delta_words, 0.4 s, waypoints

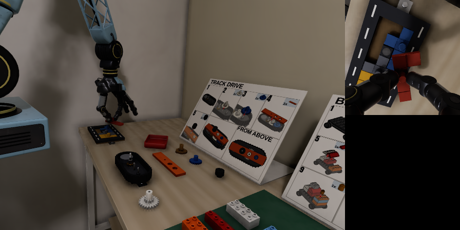R -251 236 888, 2 100 6, 62 -6 78, 9, tips 0 -17 176, 30 105 171, 0 15 179, -30 106 171. Camera 316, 1 24 97, 100 -6 0

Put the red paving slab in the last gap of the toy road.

R left 33 tipaway 1 cw 19 tipright 1 close 9t500504499i500500500m500493498r500500500
